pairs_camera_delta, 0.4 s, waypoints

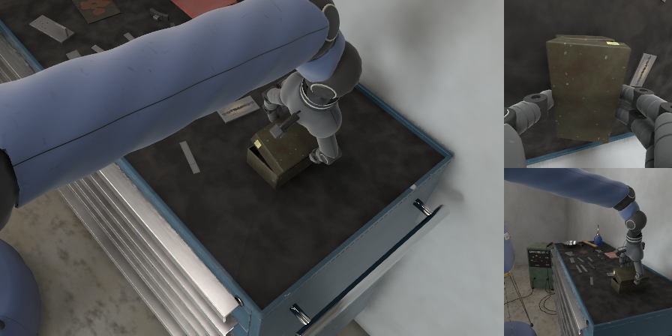R 81 -66 966, -9 24 97, -61 -78 14, 79, tips 0 -55 176, 15 47 178, -15 46 178. Camera 826, 5 -58 -81

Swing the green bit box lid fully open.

position x=+10 y=+4 z=-11 rotation rx=+12.9 ry=-8.5 rz=+7.0 grip=-15 thumb thumb_x=+0 thumb_y=+10 thumb_z=-1 index index_x=+0 index_y=-8 index_z=-1 middle middle_x=+0 middle_y=-9 middle_z=-1
